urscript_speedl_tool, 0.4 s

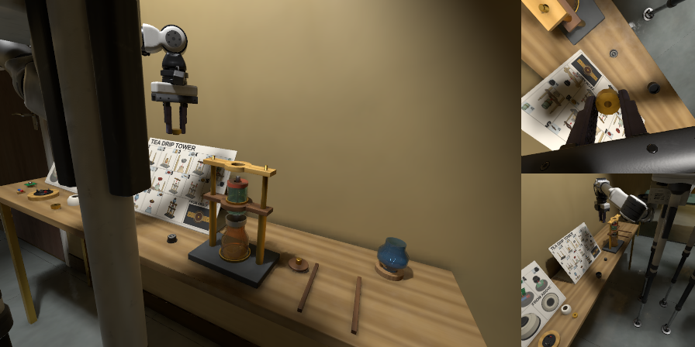R -233 85 694, -1 100 0, -79 -1 -62, 27. Base. Camera 432, 2 28 96, 100 -6 0

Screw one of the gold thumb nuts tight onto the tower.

speedl(in_tool([0.176, -0.083, -0.019, 0.00, 0.00, 0.00]), a=5)
rq_move(217)
set_base([0.000, 0.000, 0.000])
